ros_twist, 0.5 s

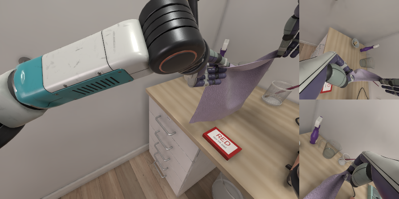R 284 -590 1073, 0 0 -100, 3 -100 0, 0, tips 15 42 123, 19 53 120, 5 49 123, -12 48 120, -28 50 106. L 319 -352 1068, -30 -94 -18, -75 12 66, 0, tips 14 -42 123, 19 -53 120, 4 -50 124, -12 -48 120, -28 -50 106. Camera 149 -43 1204, 67 -39 -63, -50 -86 0

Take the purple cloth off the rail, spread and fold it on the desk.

right_twist: {linear: {x: 0.043, y: -0.005, z: -0.056}, angular: {x: 0.00, y: 0.00, z: -0.06}}
right_gripper: {position: 0.000}
right_thumb: {thumb_x: 0.000, thumb_y: 0.000, thumb_z: 0.000}
right_index: {index_x: 0.000, index_y: 0.000, index_z: 0.000}
right_middle: {middle_x: 0.000, middle_y: 0.000, middle_z: 0.000}
right_ring: {ring_x: 0.000, ring_y: 0.000, ring_z: 0.000}
right_little: {little_x: 0.000, little_y: 0.000, little_z: 0.000}
left_twist: {linear: {x: 0.041, y: -0.006, z: -0.050}, angular: {x: 0.01, y: 0.14, z: 0.12}}
left_gripper: {position: 0.000}
left_thumb: {thumb_x: 0.000, thumb_y: 0.000, thumb_z: 0.000}
left_index: {index_x: 0.000, index_y: 0.000, index_z: 0.000}
left_middle: {middle_x: 0.000, middle_y: 0.000, middle_z: 0.000}
left_ring: {ring_x: 0.000, ring_y: 0.000, ring_z: 0.000}
left_little: {little_x: 0.000, little_y: 0.000, little_z: 0.000}
